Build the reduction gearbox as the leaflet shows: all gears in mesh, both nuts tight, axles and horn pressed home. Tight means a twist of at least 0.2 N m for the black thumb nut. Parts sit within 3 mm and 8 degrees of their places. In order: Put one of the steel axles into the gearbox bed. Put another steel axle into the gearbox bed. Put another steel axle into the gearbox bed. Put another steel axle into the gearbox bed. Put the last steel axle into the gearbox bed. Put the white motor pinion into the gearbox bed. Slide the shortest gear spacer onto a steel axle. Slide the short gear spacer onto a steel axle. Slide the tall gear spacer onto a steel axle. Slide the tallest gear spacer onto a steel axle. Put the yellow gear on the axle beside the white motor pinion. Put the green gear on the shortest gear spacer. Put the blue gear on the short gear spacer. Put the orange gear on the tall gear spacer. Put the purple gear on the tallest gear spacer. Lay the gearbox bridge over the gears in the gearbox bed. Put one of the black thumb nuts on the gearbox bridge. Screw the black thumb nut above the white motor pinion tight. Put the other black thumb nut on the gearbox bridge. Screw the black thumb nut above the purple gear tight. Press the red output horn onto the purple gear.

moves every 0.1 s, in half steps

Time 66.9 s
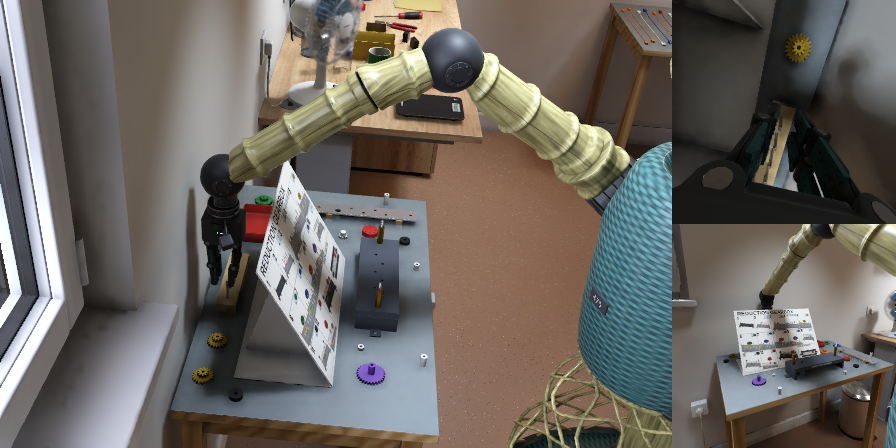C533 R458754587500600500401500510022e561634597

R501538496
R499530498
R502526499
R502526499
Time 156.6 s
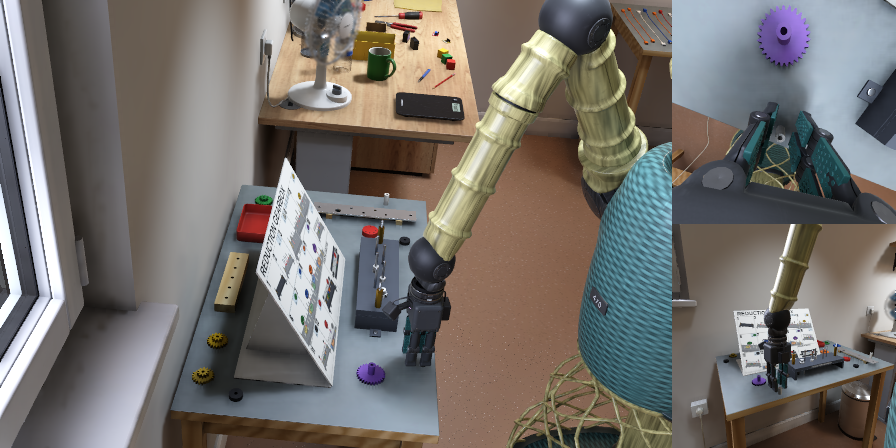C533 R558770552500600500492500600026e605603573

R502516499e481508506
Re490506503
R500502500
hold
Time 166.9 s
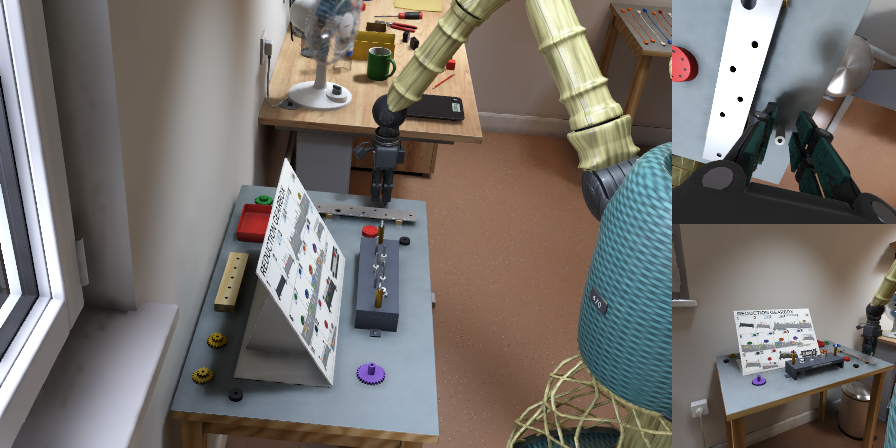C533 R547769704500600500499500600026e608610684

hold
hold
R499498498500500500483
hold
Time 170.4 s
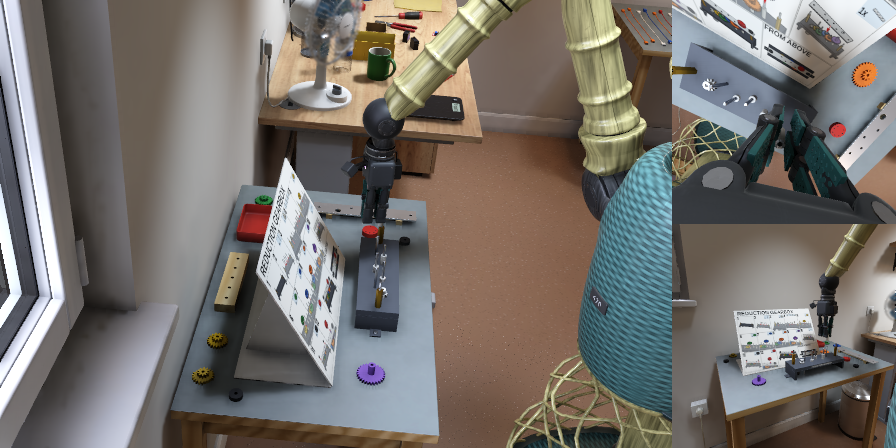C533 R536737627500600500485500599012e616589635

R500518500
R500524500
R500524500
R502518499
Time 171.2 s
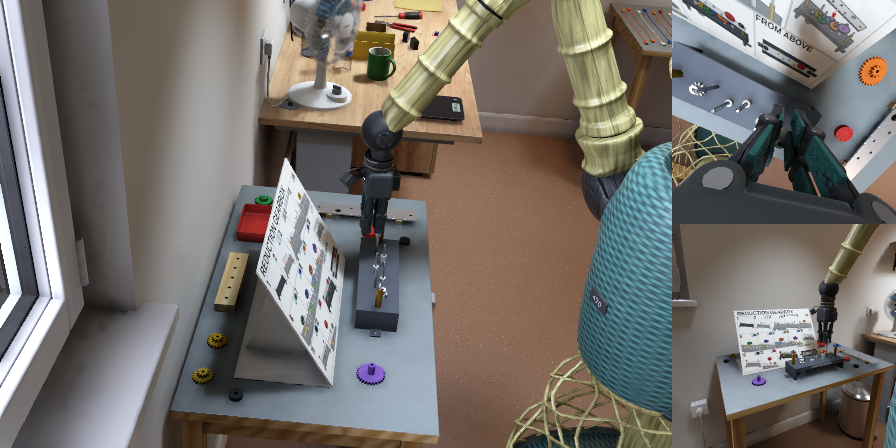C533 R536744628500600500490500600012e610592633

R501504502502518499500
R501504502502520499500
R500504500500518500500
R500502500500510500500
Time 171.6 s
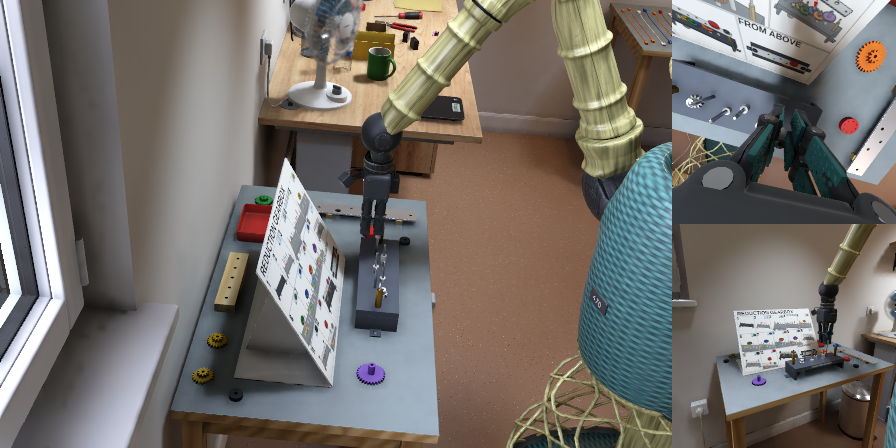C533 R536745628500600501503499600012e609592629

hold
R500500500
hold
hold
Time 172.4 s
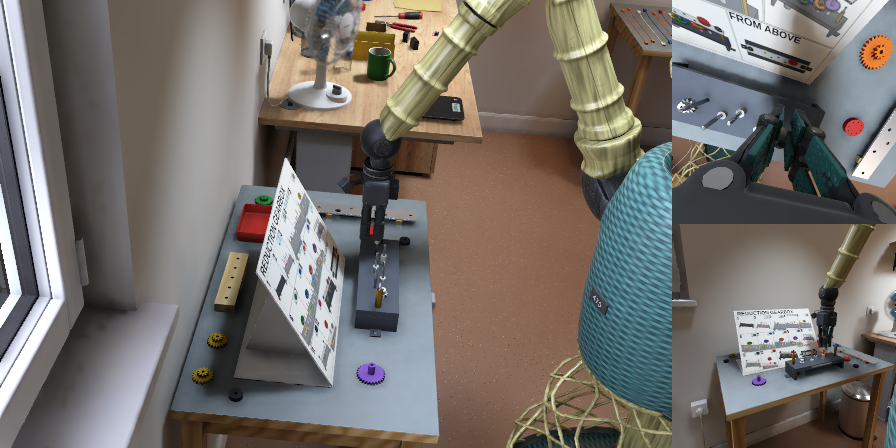C533 R536749628500600500505500600012e606593629

R500540500
R502534499
R501530498
R501518498
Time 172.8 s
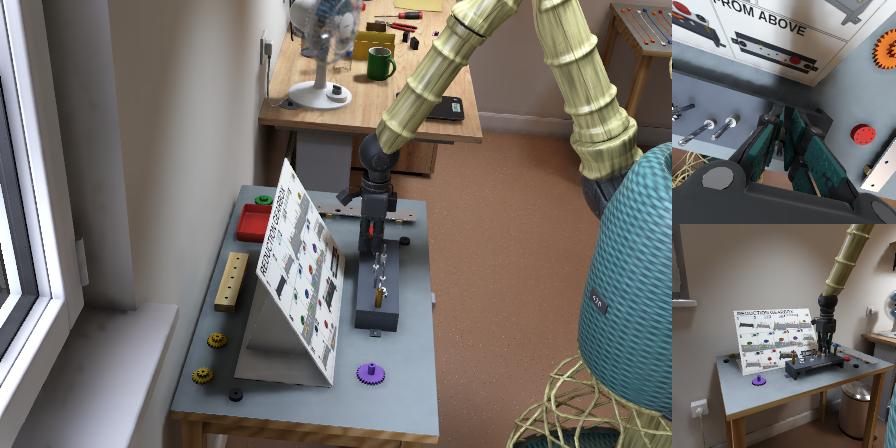C533 R536757628500600500505500600012e599597629

hold
hold
R500500500498500501507
hold
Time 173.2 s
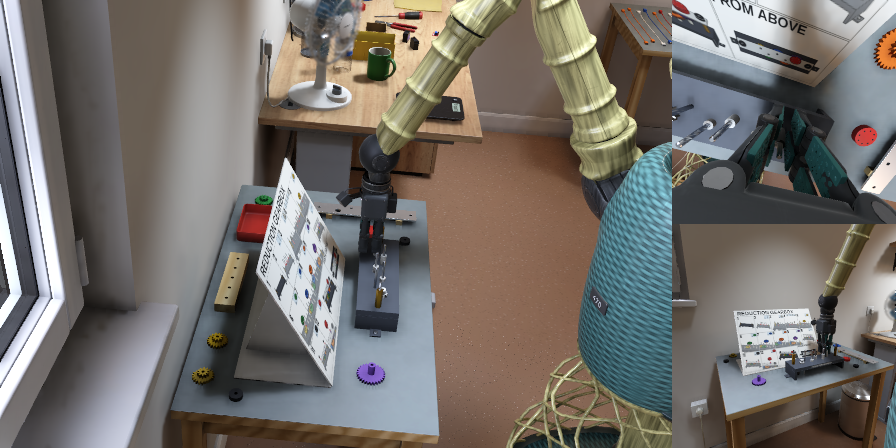C533 R536758628500600500505500600013e599597629

hold
hold
hold
hold
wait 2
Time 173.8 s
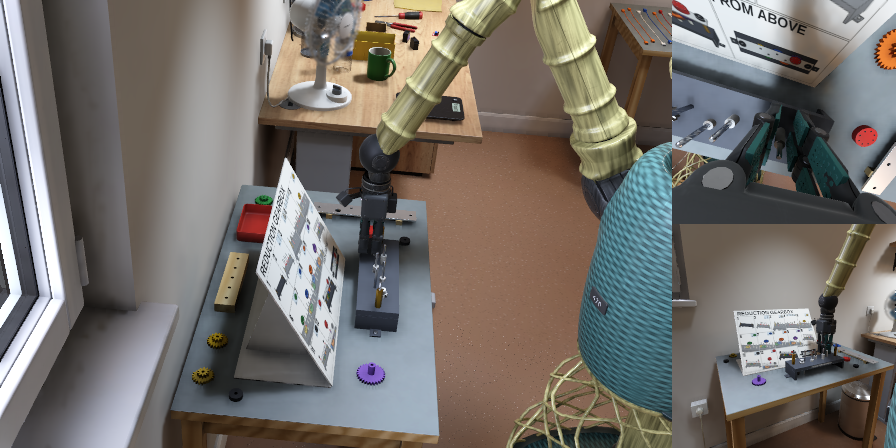C533 R536758628500600500505500600019e598597630

R502484499
R502466499
R499440498
R495422497502498499516
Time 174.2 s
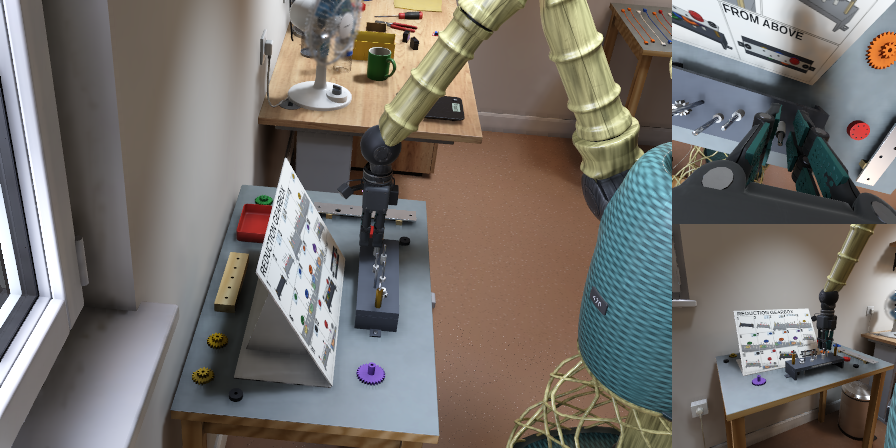C533 R536750628500600500505500600019e605594630

R480412489502492499500
R463410480499484498500
R448414472499478498500
R440418468500476500500
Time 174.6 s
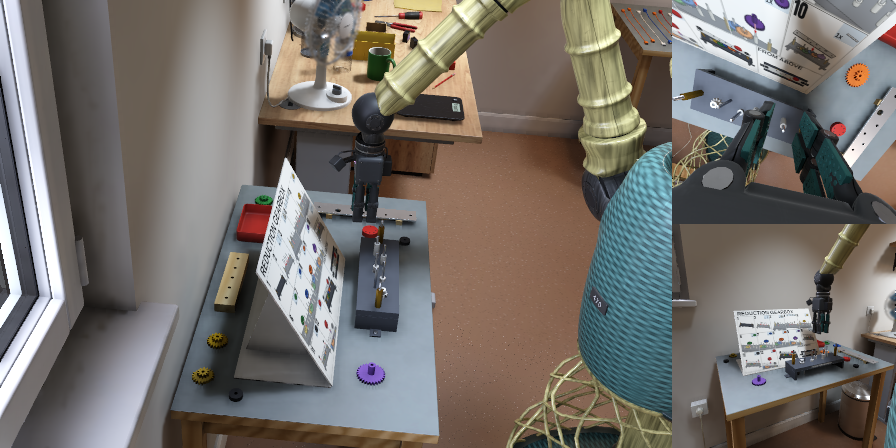C533 R529731624500600500495500600035e614589630

R437422463500472500500
R433424459500470500500
R430430456500468500500
R429432452500466500500
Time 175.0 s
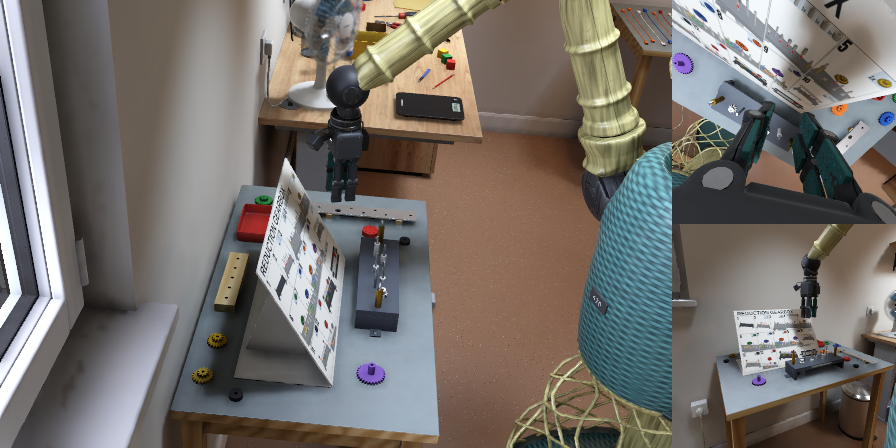C533 R514714616500600501473499596035e613590631

R428436449498466501500
R425440445498466501500
R424446443500464500500
R423452438500462500500
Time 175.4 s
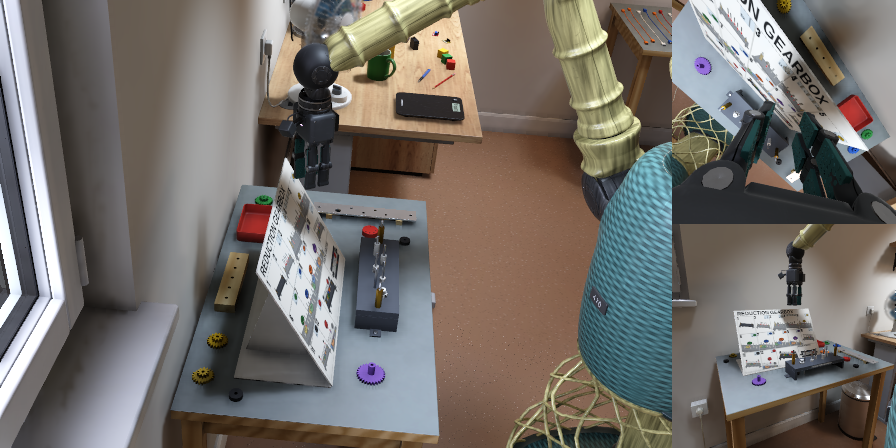C533 R498700604500600501449500586035e605594631

R424460433498460501500
R424470429498460501500
R423482425498458501500
R424496421501458502500
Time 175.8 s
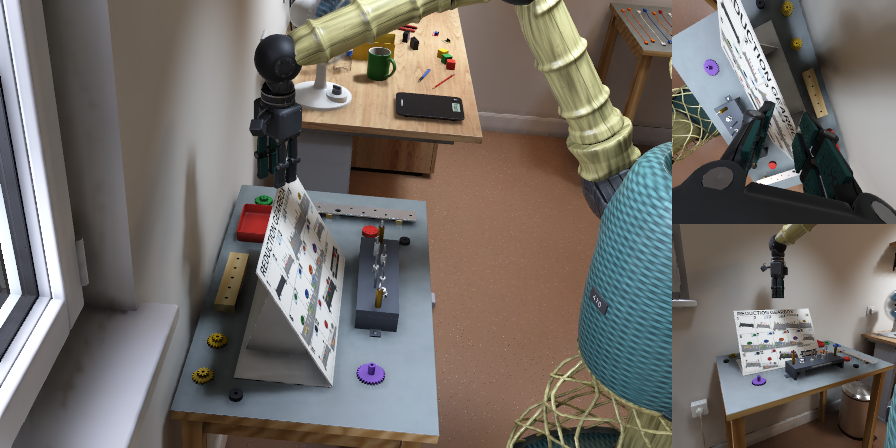C533 R482692589501600500425501566035e591602627

R428516419499458502500
R435534422498460501500
R441556428498464501500
R449572434499468502500
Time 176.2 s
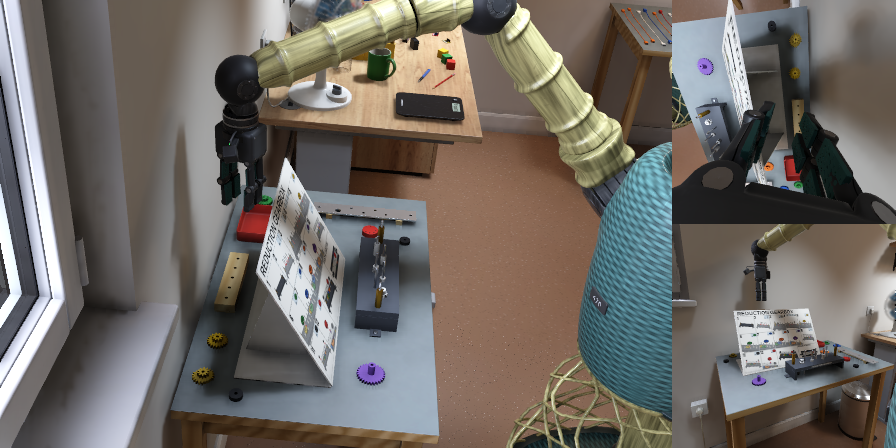C533 R467699573501600500409501541035e575615618

R458586444499474502500
R467594453499478502500
R474602462499482502500
R480606468500486500500
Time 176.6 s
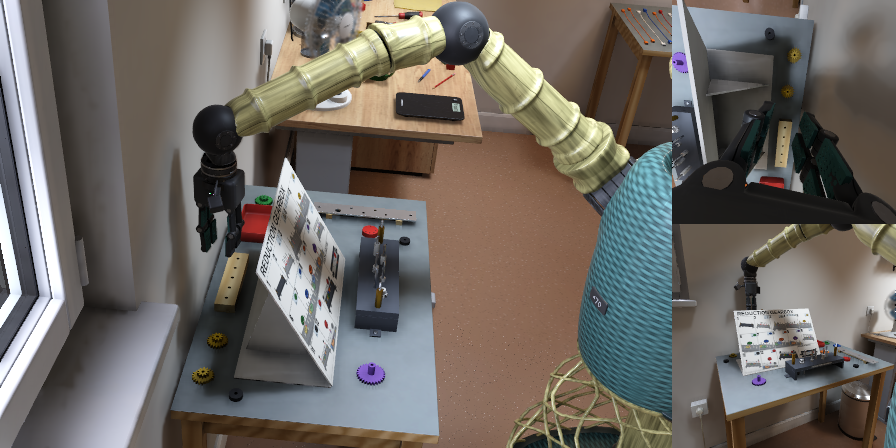C533 R459718562500600500403500525035e564628611

R486608475500490500500
R488610483498492501500e462554493
R492610488498494499500e463556496
R495610491499496498500e466556491
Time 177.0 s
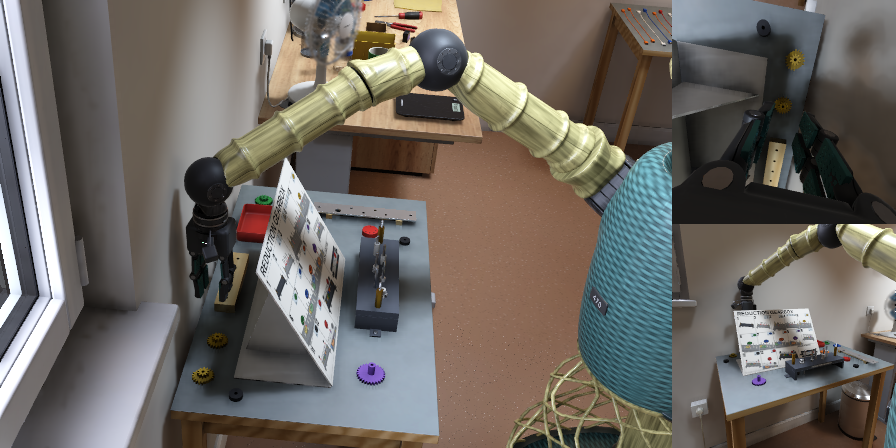C533 R456742558502600500402502518035e555640608

R498606492500496500500
R499594496500498500500
R500566500499500498500
R499542498
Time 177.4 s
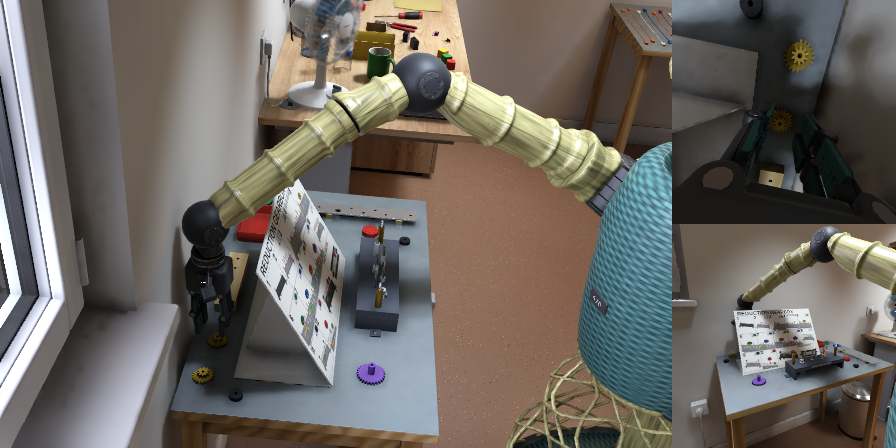C533 R456762557503600500401503517035e550651606

R501520498
R502504499
hold
hold
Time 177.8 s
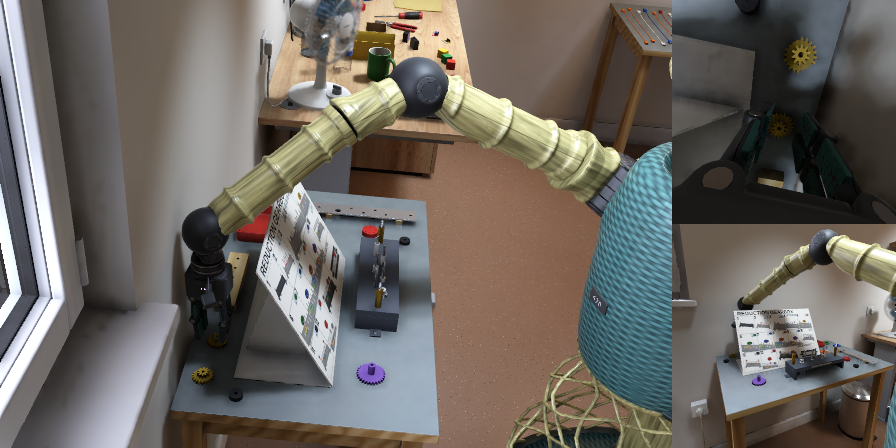C533 R456764557503600500401503517035e549652606

R504518499500494500500
R507534496500490500500
R505536496499492498500
R502526499
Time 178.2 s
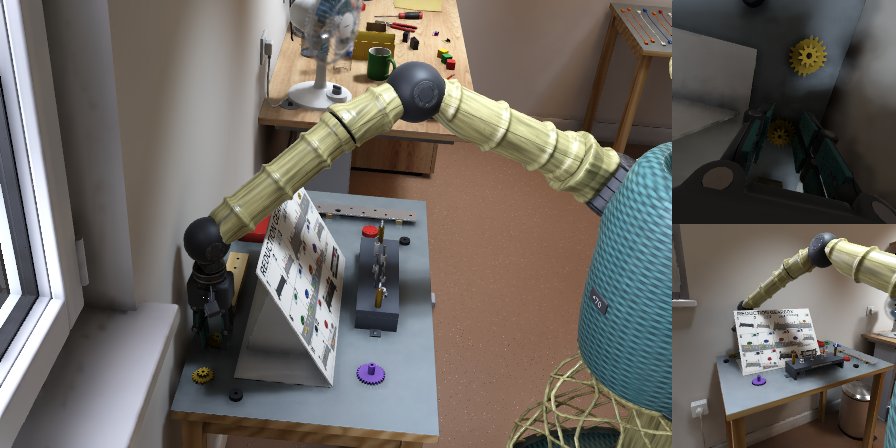C533 R457770556504600500401504512035e548655606

R501514502
hold
hold
R502500499501500502482
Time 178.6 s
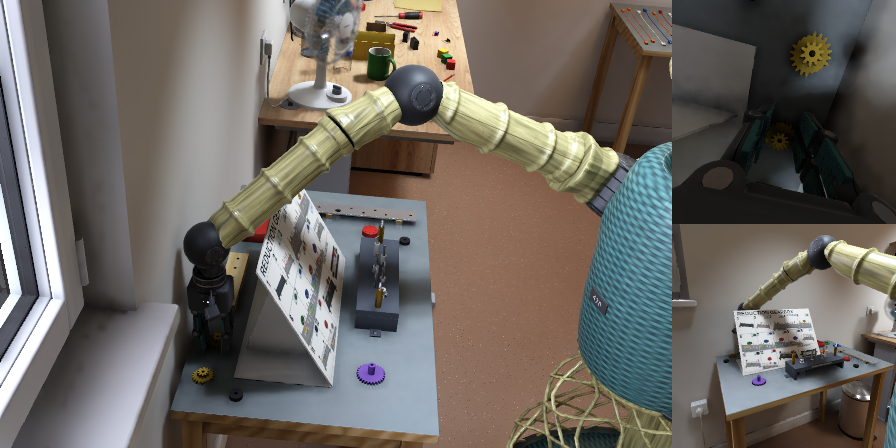C533 R457772557504600500401504511035e547656606

hold
hold
hold
hold
R499500498500500500494
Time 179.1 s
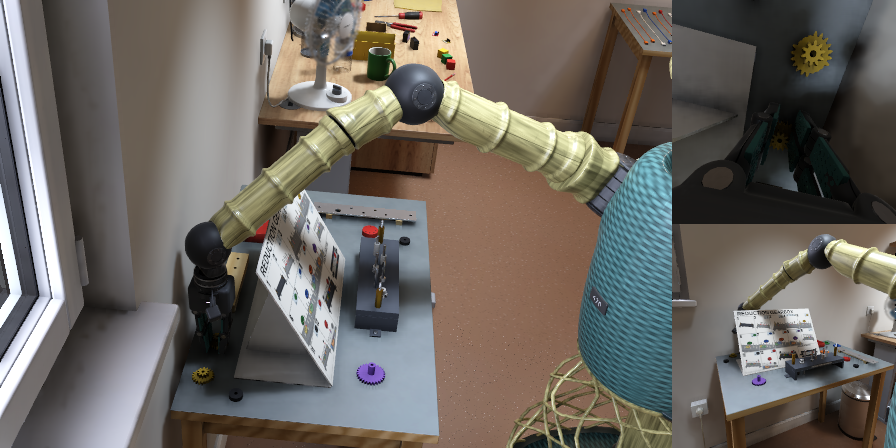C533 R457772557503600500401503511022e548655606

hold
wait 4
R501500502
hold
hold
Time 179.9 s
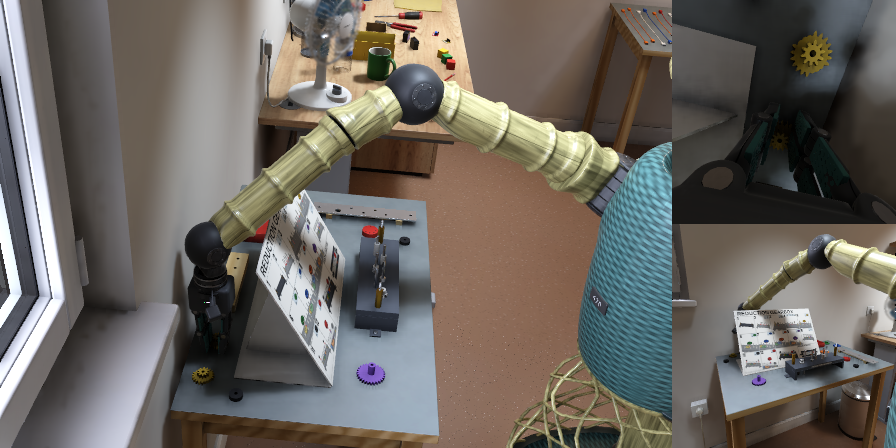C533 R457772557503600500401503511022e548655606

hold
R500486500
R500468500
R500438500
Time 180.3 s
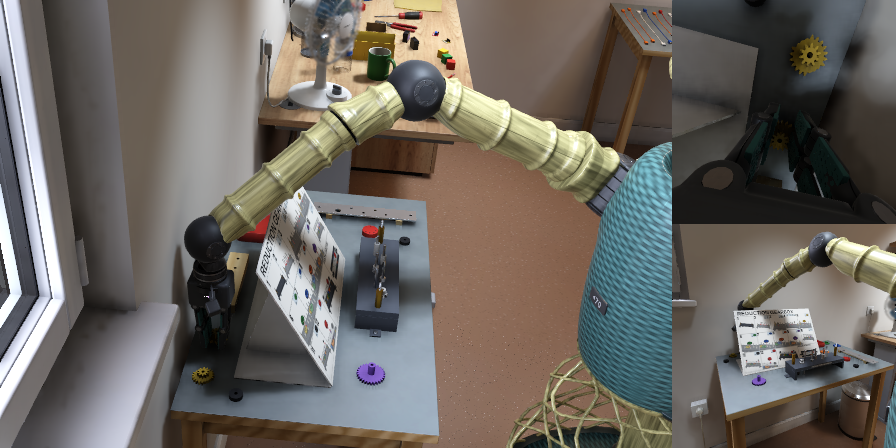C533 R457767557503600500401503511022e548654606

R502416501499502498500
R502398501
R503394503500502500500
R506392507500504500500
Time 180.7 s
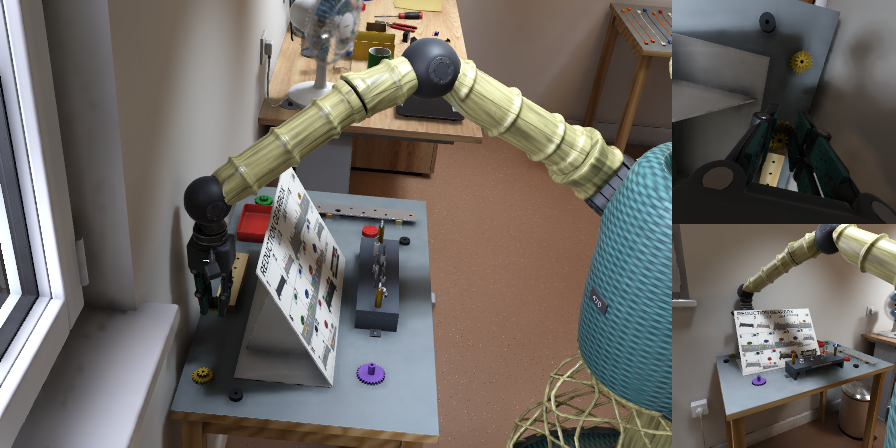C533 R457745557503600500401503513022e554643608

R509392508500506500500
R510392512500506500500
R513394515502508499500
R518396518501510498500
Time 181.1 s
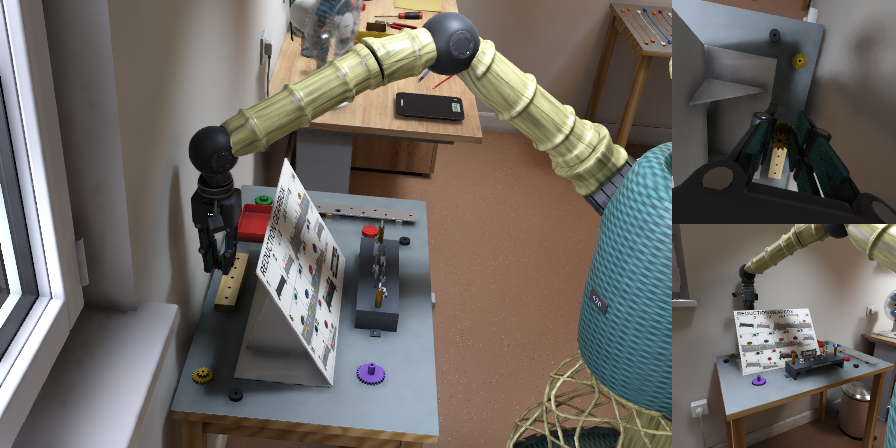C533 R460721560503600500402503519022e561631611

R523396520501512498500
R531400528502516499500e544446527
R539406534502522499500
R551418543500528500500
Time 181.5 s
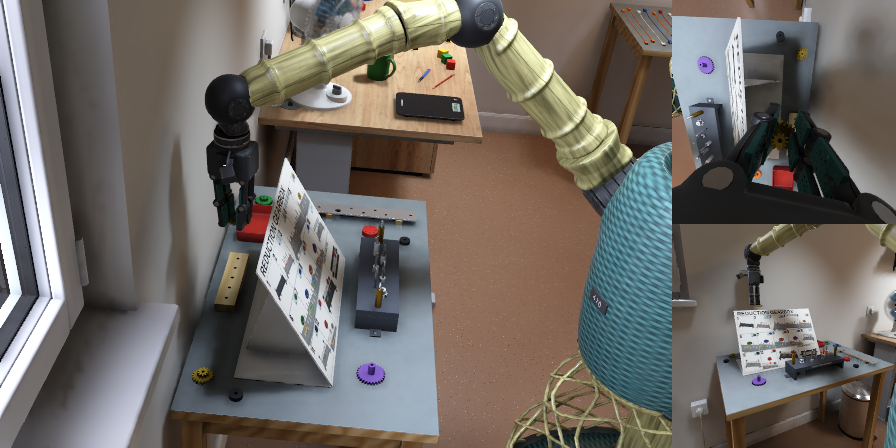C533 R468700567503600500406503533022e571619616

R561432549502534499500
R575456555502540499500
R584482556502542499500
R588508555502544499500
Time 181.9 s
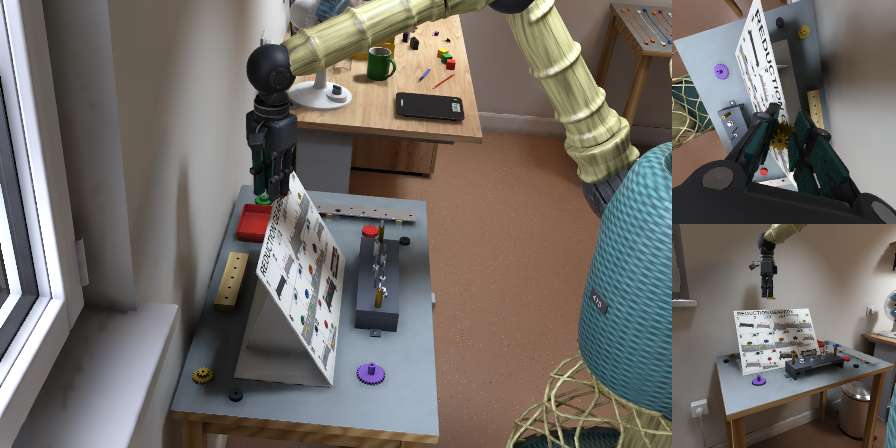C533 R482692577502600499417502556022e588604624

R588528551502544499500
R587546545502542499500
R585554539502540499500
R581562534502538499500
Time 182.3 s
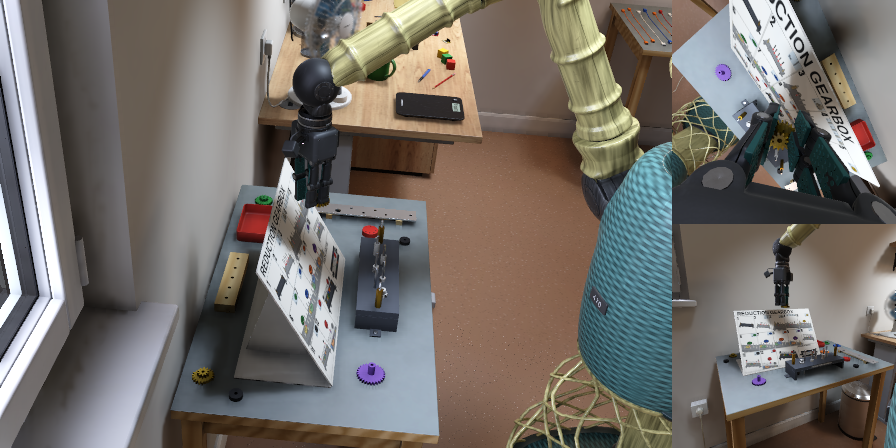C533 R504703588501600499443501582022e603594626

R580566530502536499500
R576572525502534499500
R573574522502532499500
R570576519500530500500
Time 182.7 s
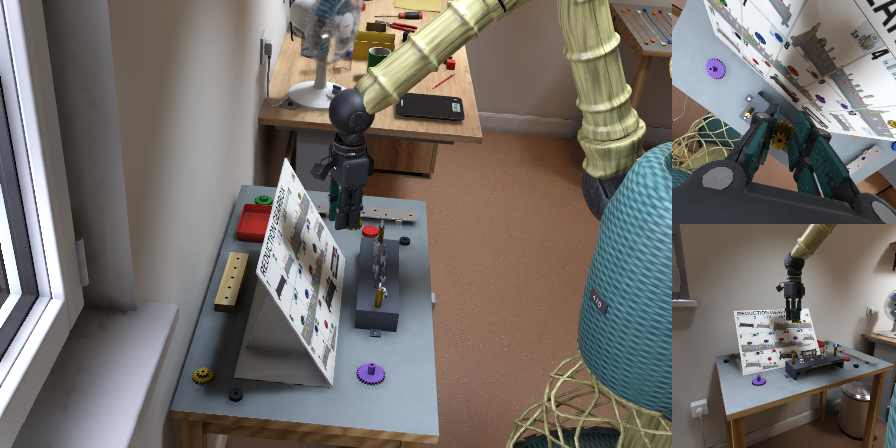C533 R520719594501600500466500594022e612590622

R569578515500528500500
R562578513500526500500
R553572509500522500500
R533550507502514499500
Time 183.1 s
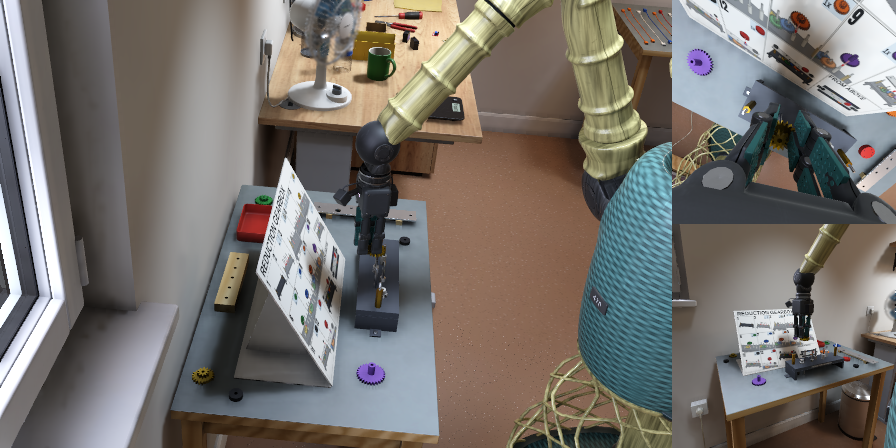C533 R532735596500600500482500598022e612590616

R516526504
R504510499500502500500
hold
hold
hold
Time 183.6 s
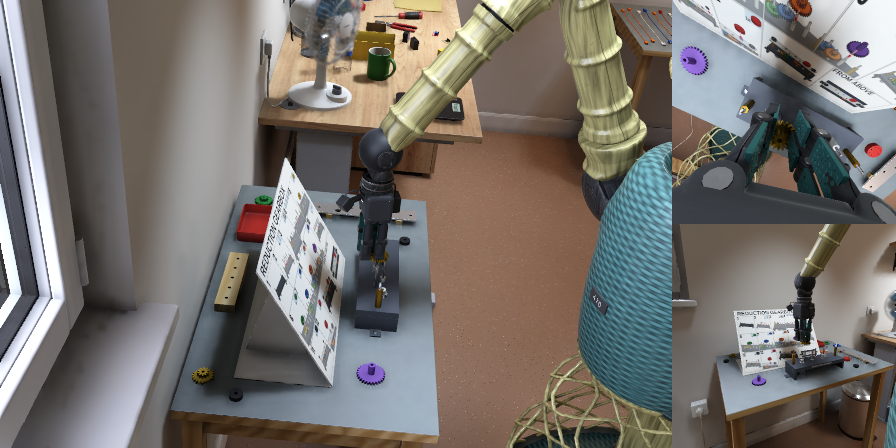C533 R534738596500600500485500599022e611591614

R500510500
R501524502
R501530502
R502528499
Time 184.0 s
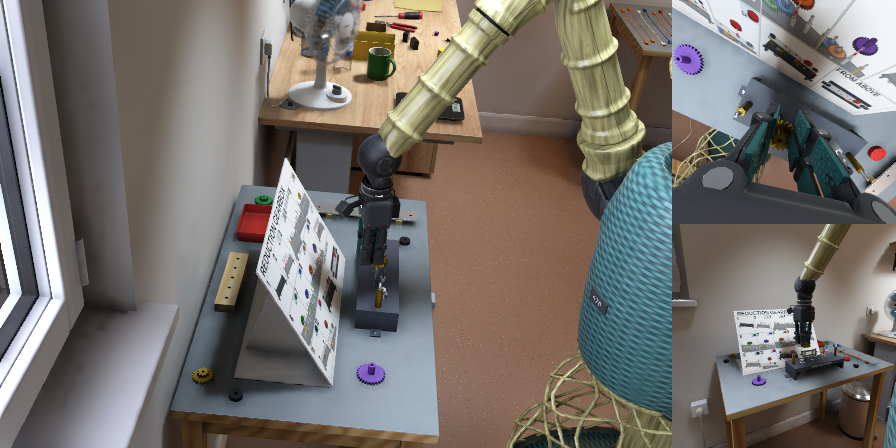C533 R534743597500600500485500599022e608592614

R502518499501508502500
R501510502501514502500
R501506502500516500500
R501506502500518500500
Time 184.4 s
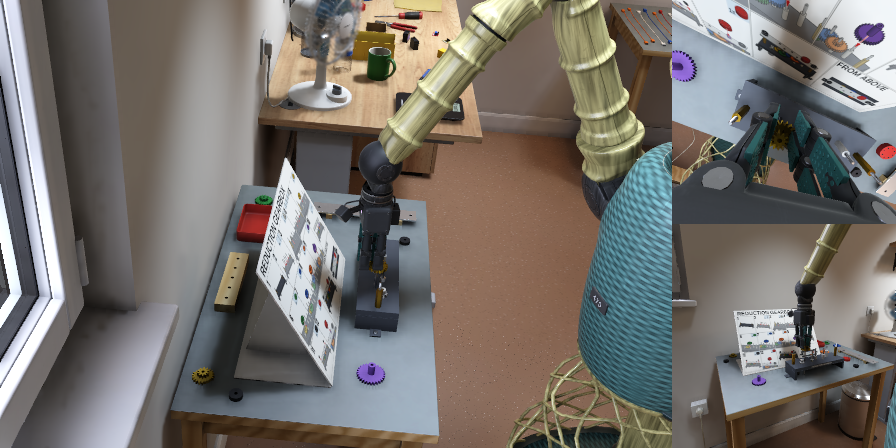C533 R534746597500600500494500600022e606593611

R499504502500520500500
R501506502500518500500
R501506502500510500500
hold
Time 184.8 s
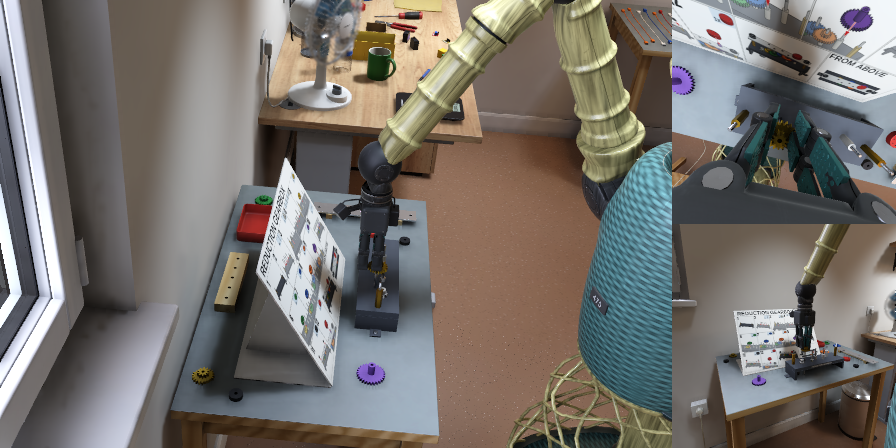C533 R534746597500600500505500600022e606593609

R500504500
hold
hold
R500496500
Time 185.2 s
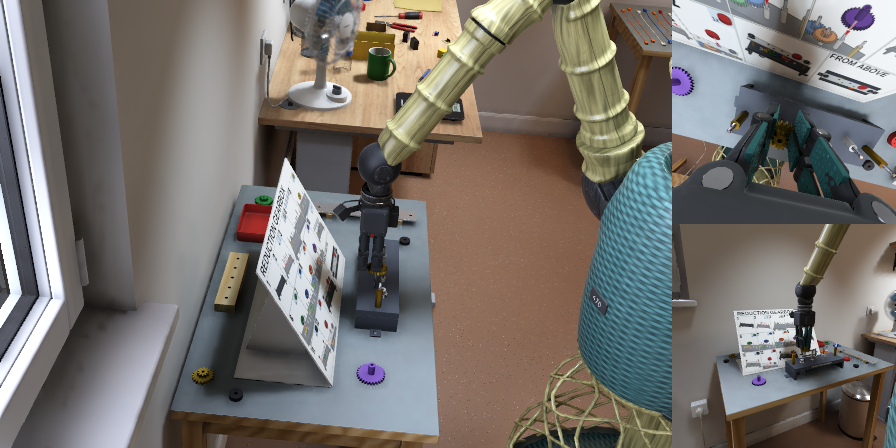C533 R534747597500600500506500600022e606594609

R500486500
R500488500
hold
R500500500
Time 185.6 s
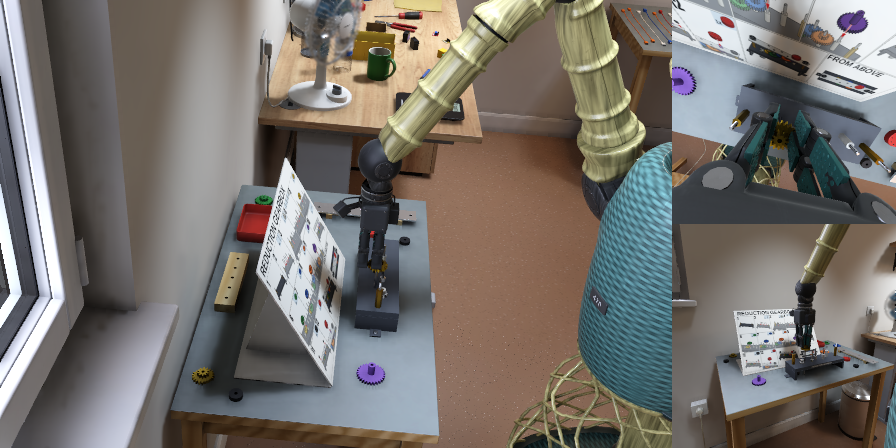C533 R534745597500600500506500600022e607593609

hold
hold
hold
R499504498
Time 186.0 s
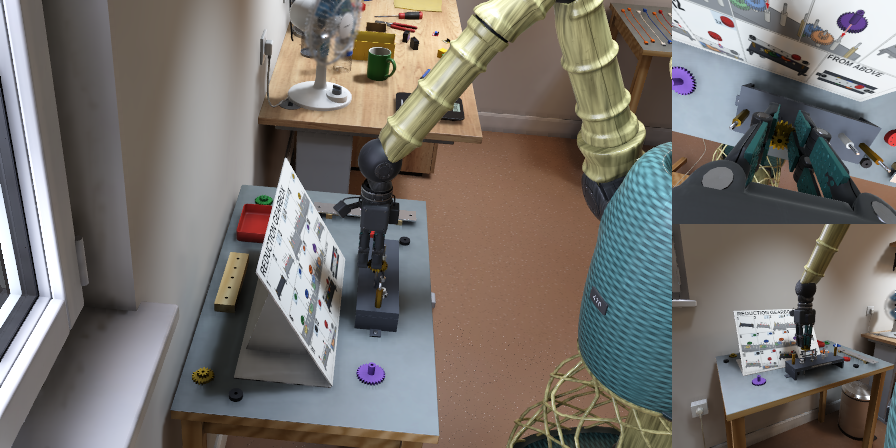C533 R534745597500600500506500600022e607593609

R498508499
R498508499500496500500
R499506498500492500500
R502504499500504500500
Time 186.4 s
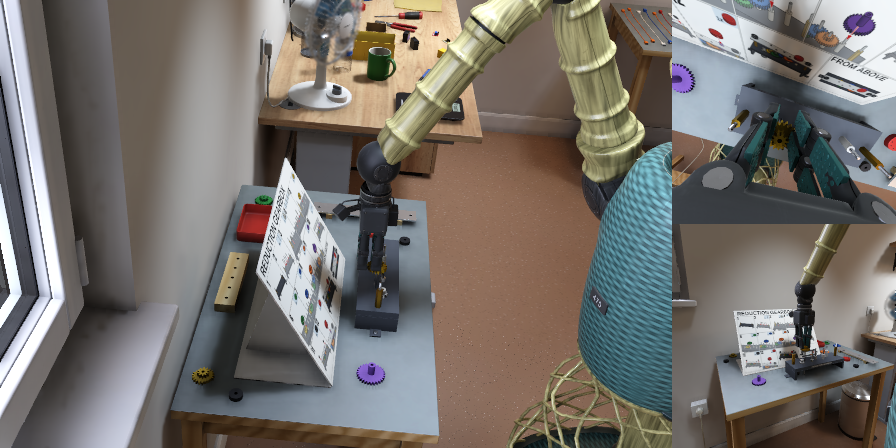C533 R533746597500600500503500600022e606593609

R502504499500516500500
R504502499501502502500
R503500497501486502500
R502498501500498500500
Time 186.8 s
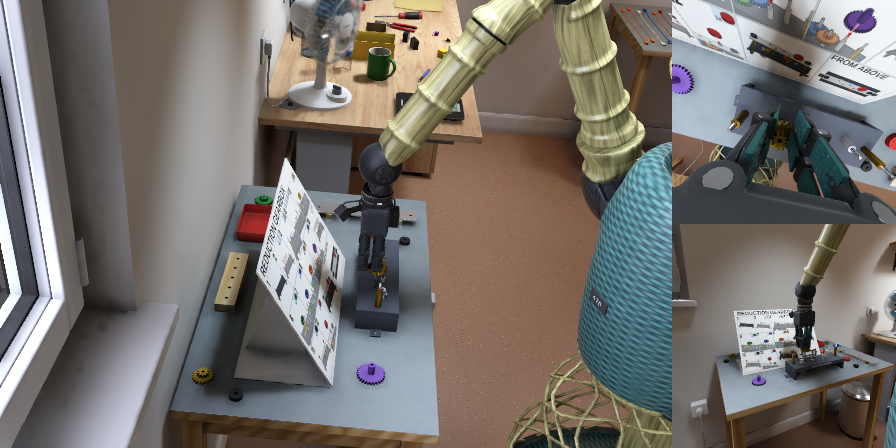C533 R534746597499600500503500600022e606593608

R503500503499514498500
R502500501499502498500
R500498500500486500500
R499500502500498500500
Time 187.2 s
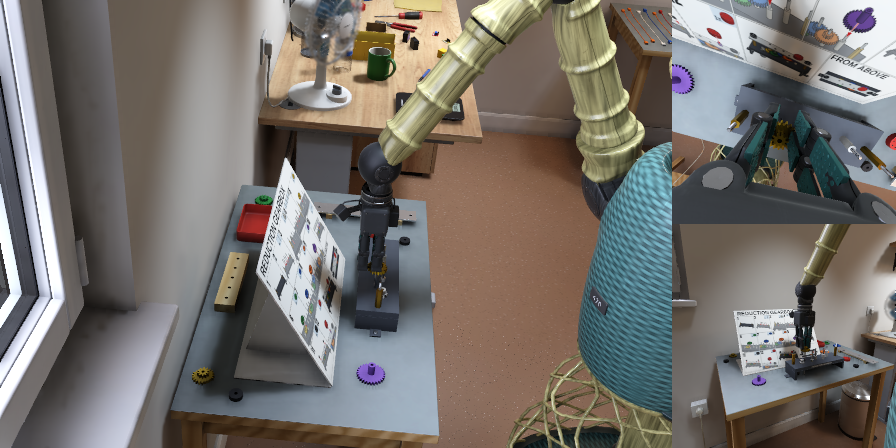C533 R534746597500600500504500600022e606593609

R499500502500512500500
R498500501500502500500
R499498496500488500500
R500498500500500500500
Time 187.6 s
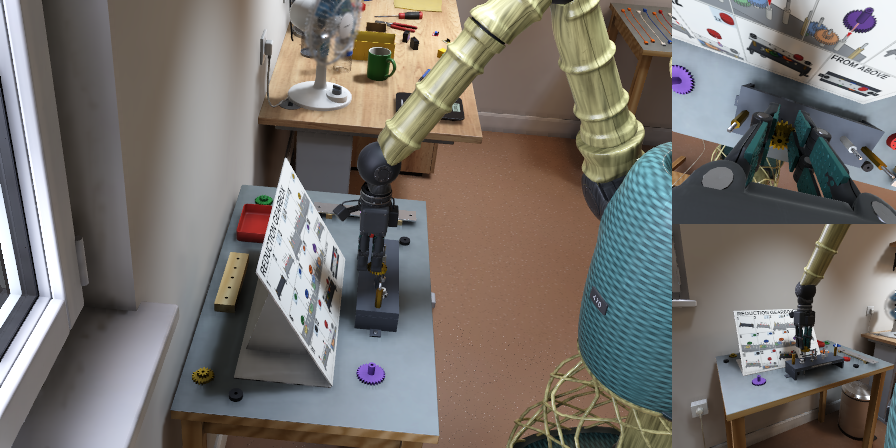C533 R534746597500600500504500600022e606594609

R501500502500516500500
R502500501501508502500
R502500499502492501500
R499500498
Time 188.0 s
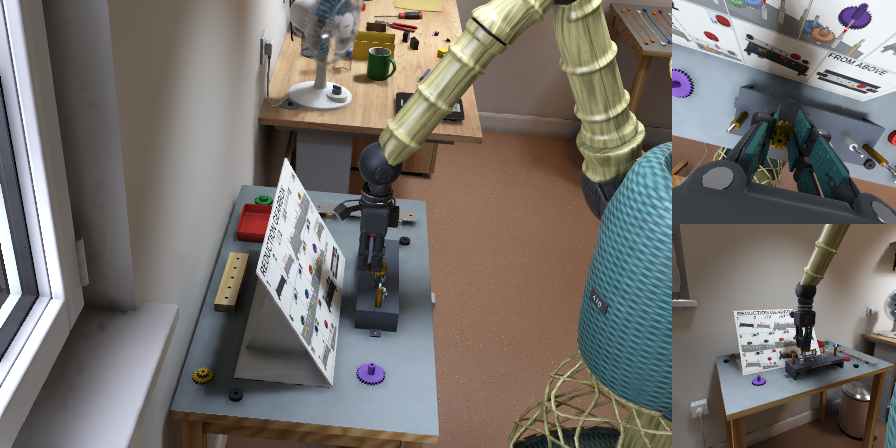C533 R534747597499600500507500600022e606593608

hold
hold
hold
R502518499
R502538499
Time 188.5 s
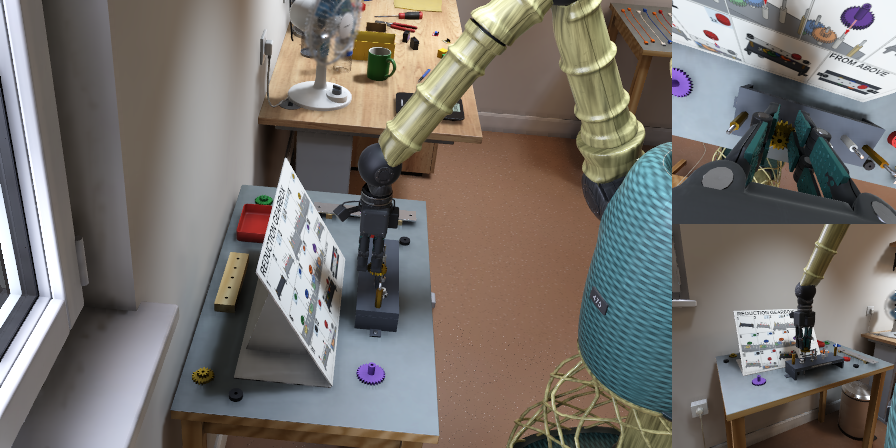C533 R534748597500600500506500600022e605594608

R500548500
R502544499
R502530499
R502518499
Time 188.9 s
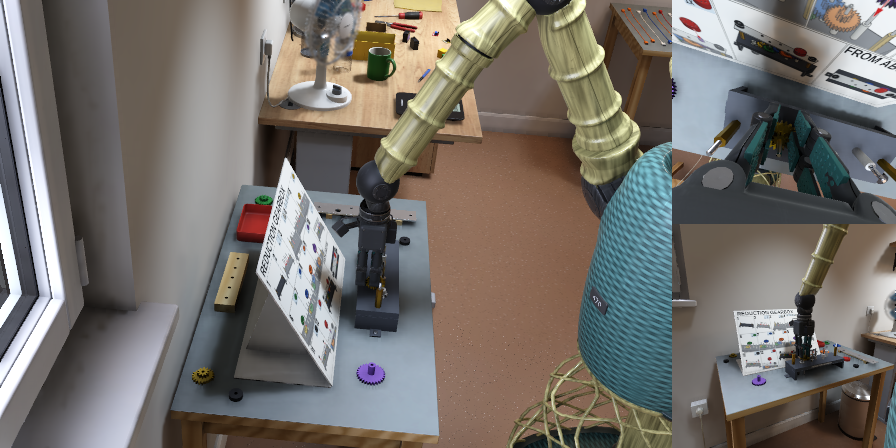C533 R534756597500600500506500600022e598598606

R502510499
R502508499
hold
hold
